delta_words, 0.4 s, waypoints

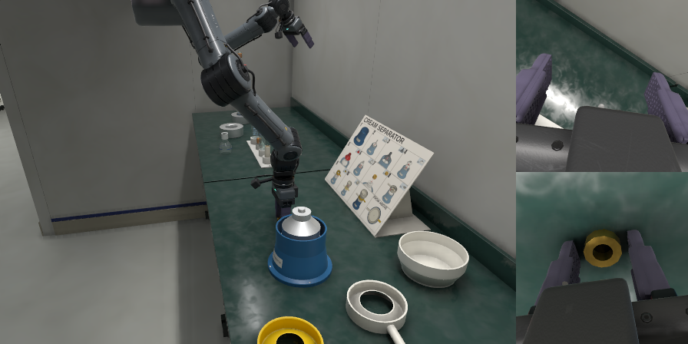R 71 626 1021, 0 100 0, 24 0 -97, 49. L 197 141 1705, 54 75 37, 58 -2 -81, 94. Base. Camera 642, -1 41 91, 100 2 0

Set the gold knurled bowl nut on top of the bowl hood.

R right 1 down 4 close 3 L right 0 B500500500
